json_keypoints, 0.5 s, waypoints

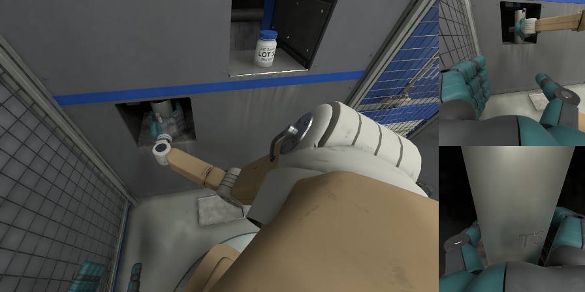R 731 -471 635, 71 -70 0, -70 -71 1, 111, tips 0 -69 181, 43 68 184, 14 68 184, -14 68 184, -43 68 184. L 417 78 504, 57 -82 2, -82 -57 1, 108, tips 0 69 180, 43 -65 183, 14 -65 183, -14 -65 183, -43 -65 183. Camera 119 -65 1154, 38 -55 -75, -82 -57 0
{"right": {"points": [645.3, -387.5, 635.5, 777.0, -424.5, 634.7, 685.1, -518.4, 635.8], "thumb": [0.0, -69.5, 180.8], "index": [42.7, 67.7, 183.6], "middle": [14.2, 67.7, 183.6], "ring": [-14.2, 67.7, 183.6], "little": [-42.7, 67.7, 183.6]}, "left": {"points": [348.6, 176.6, 501.8, 364.6, 41.5, 504.0, 469.9, 115.0, 503.4], "thumb": [0.0, 68.8, 180.4], "index": [42.7, -65.4, 183.2], "middle": [14.2, -65.4, 183.2], "ring": [-14.2, -65.4, 183.2], "little": [-42.7, -65.4, 183.2]}}

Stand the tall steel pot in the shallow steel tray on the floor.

{"right": {"points": [645.0, -387.5, 636.4, 770.9, -430.4, 635.6, 690.5, -512.5, 636.6], "thumb": [0.0, -60.5, 180.8], "index": [42.7, 57.4, 183.6], "middle": [14.2, 57.4, 183.6], "ring": [-14.2, 57.4, 183.6], "little": [-42.7, 57.4, 183.6]}, "left": {"points": [348.8, 176.6, 501.6, 364.6, 41.3, 503.9, 470.3, 115.1, 503.2], "index": [42.7, -65.5, 183.1], "middle": [14.2, -65.5, 183.1], "ring": [-14.2, -65.5, 183.1], "little": [-42.7, -65.5, 183.1]}}
